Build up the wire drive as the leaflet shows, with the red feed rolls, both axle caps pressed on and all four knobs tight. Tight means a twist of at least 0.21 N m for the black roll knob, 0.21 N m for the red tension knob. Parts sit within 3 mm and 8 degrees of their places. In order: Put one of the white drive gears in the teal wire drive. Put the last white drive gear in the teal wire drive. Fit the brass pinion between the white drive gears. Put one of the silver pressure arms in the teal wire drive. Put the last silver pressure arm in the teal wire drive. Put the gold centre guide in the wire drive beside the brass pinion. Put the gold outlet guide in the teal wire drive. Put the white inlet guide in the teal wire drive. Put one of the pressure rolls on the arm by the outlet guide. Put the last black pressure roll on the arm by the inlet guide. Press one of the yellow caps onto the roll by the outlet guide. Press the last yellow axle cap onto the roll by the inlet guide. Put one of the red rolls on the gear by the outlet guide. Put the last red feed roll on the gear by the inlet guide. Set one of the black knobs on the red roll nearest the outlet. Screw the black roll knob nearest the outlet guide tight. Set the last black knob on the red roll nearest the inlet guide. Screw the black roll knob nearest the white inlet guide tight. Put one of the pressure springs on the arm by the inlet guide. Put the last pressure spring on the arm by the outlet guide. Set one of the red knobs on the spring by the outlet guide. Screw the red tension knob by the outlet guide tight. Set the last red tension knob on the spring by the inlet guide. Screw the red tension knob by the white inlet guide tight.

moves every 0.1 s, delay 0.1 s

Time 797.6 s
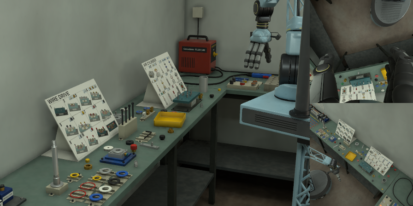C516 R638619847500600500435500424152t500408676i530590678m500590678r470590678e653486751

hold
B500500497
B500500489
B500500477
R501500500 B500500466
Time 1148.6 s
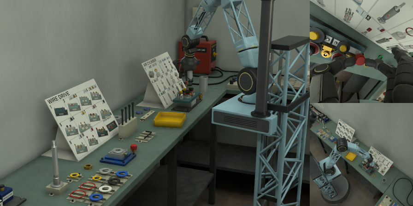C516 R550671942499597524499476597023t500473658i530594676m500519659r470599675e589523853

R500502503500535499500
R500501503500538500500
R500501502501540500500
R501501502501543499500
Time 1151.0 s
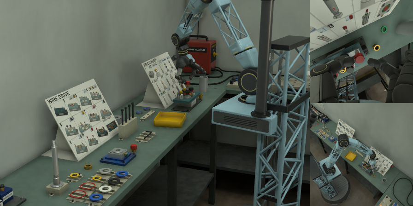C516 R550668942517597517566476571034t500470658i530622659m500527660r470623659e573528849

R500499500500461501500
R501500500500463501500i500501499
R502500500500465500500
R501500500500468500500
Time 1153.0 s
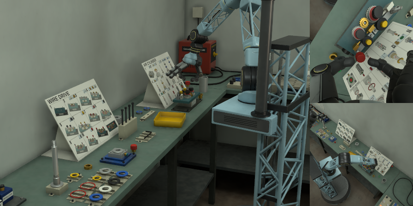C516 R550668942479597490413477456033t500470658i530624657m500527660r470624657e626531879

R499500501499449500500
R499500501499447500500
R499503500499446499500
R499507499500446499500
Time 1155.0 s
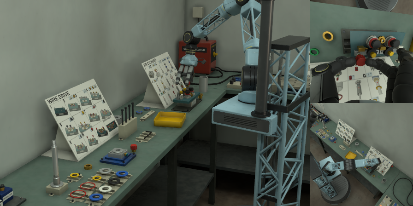C516 R550671941487597481444477420023t500474658i530604672m500520659r470603672e628539888

R499501501500552501500i500493504r500494503
R499501501500550501500
R498500502500547500500
R499500502500544500500i500499500r500498501
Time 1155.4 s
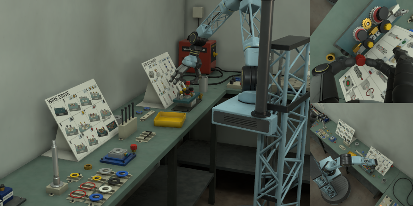C516 R549671941477597496404476482023t500474658i530597676m500520659r470597675e622530876

R499501502500541500500
R499501501500539500500
R499501502500537500500i500498501m500489496r500498500
R499501502501534500500
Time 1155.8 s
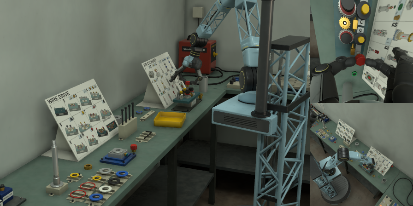C516 R549671942478597509412476540023t500473658i530596676m500519658r470595676e613525867

R499501502501531500500
R499501502500529500500
R499501502500529500500
R500501502501528499500t500510495m500491497
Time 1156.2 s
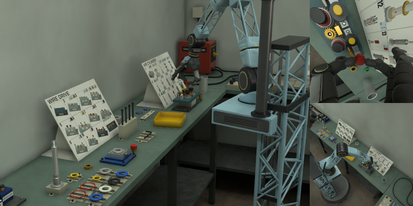C516 R549671942483597517435476573023t500473658i530595677m500519658r470594676e605523861

R500501502501528499500
R500501502500528499500
R500501502500528500500
R500501502500529499500
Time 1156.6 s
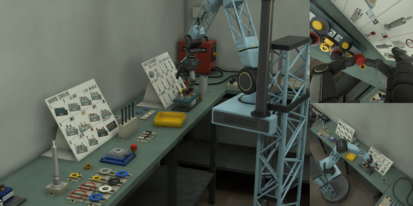C516 R550671942494597523478476595023t500473658i530594677m500519659r470594676e592522854

R500501502500530499500
R500501502500531499500
R500501502500534499500
R500501502500537499500
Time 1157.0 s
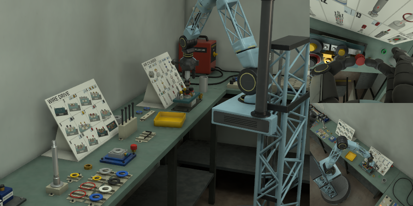C516 R550671942504597523518477596023t500473658i530594677m500519658r470594676e584524851

R500501502501540499500
R501501502500542499500e470514498
R501501502500545499500
R501502502500548499500t500511494m500492498
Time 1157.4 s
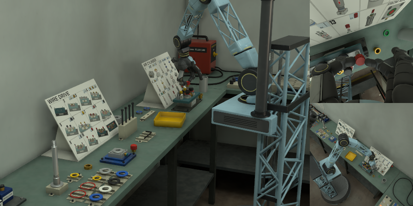C516 R551671942518597515577477560023t500472659i530594677m500518659r470594676e568530848

R501502502500550499500
R501501501499552499500
R501501501499554499500e477521512
R501502501499554499500
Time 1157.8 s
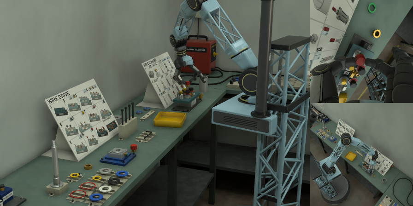C516 R551671942523597499597477497023t500473658i530594677m500519659r470594676e558536849

R502502501499552500500t500508496m500493498
R502502500499545500500t500503499m500497500
R501501500499532500500t500499500m500499500
R501498501499505500500m500501500
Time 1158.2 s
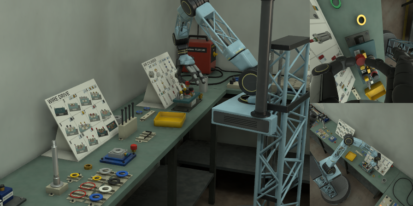C516 R550671941516597483567477430023t500473658i530594677m500520660r470594676e551544855

R500495501499478499500t500498500
R499493501500458499500t500498500m500501499
R498492500500448500500t500497500i500509496m500505500r500509496
R499494499500444500500t500496500i500517491m500507500r500516491
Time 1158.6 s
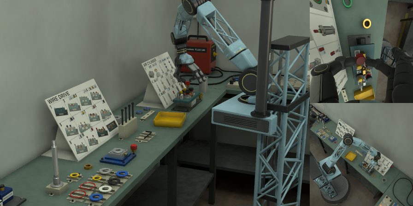C516 R550668942523597493594476474027t500471658i530596676m500521659r470596675e555539851

R500498499500444500500t500498500i500521487m500506501r500521488
R499500498500446500500i500518487r500519487
R500500498501449500500t500501500r500515490
R501499499501452500500i500509492r500509493
